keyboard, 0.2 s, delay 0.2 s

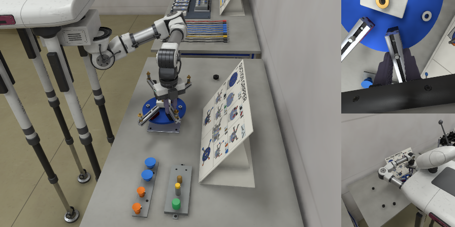R -36 687 864, 0 100 0, 92 0 38, 20. Base. Camera 820, -3 63 77, 100 5 0

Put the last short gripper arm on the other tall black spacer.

> f3 x19
